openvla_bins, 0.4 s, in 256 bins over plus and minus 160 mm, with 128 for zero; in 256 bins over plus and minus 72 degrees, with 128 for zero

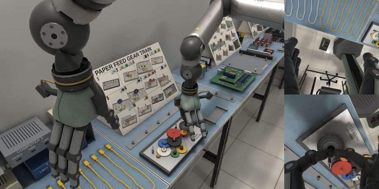R 183 117 837, 5 86 51, 28 48 -83, 8, tips 0 -15 129, 23 92 138, 0 11 131, -23 91 138. L -99 103 410, 5 83 55, 49 -50 71, 126, tips 0 76 145, 23 -74 147, 0 -74 147, -23 -74 147. Base. Camera 1426, -5 -83 -55

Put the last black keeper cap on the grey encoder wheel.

128 130 129 128 128 128 0 128 128 128 128 128 128 128 128 128 128 128 128 128 128 128 128 128 128 255 128 128 128 128 128 128 128 128 128 128 128 128 128 128 128
